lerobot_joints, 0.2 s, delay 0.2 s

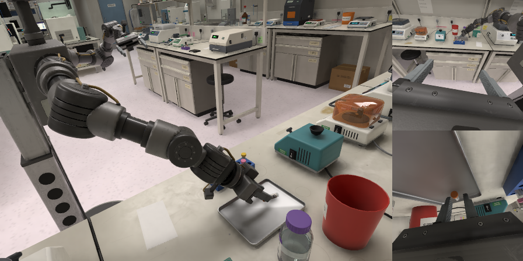R joints 61 94 -92 69 -15 12 94, 427 -840 30, 67 -20 -72, 28 96 -1, 27. L joints 70 36 -35 122 -63 16 -99, 453 47 328, 0 -94 -33, -98 6 -17, 110. Torso joints 755. Camera 48 -1164 512, 44 76 -48, 83 -55 -10
{"right_j1.pos": 60.7, "right_j2.pos": 94.0, "right_j3.pos": -92.3, "right_j4.pos": 69.0, "right_j5.pos": -15.4, "right_j6.pos": 12.4, "right_j7.pos": 94.4, "right_grip.pos": 25, "left_j1.pos": 70.2, "left_j2.pos": 36.3, "left_j3.pos": -35.2, "left_j4.pos": 121.7, "left_j5.pos": -63.3, "left_j6.pos": 16.5, "left_j7.pos": -99.2, "left_grip.pos": 100, "t1.pos": 754.8}

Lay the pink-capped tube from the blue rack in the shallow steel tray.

{"right_j1.pos": 61.7, "right_j2.pos": 95.4, "right_j3.pos": -77.4, "right_j4.pos": 72.7, "right_j5.pos": -36.4, "right_j6.pos": 8.7, "right_j7.pos": 58.0, "right_grip.pos": 25, "left_j1.pos": 70.2, "left_j2.pos": 36.3, "left_j3.pos": -35.2, "left_j4.pos": 121.6, "left_j5.pos": -63.3, "left_j6.pos": 16.4, "left_j7.pos": -99.3, "left_grip.pos": 100, "t1.pos": 754.8}
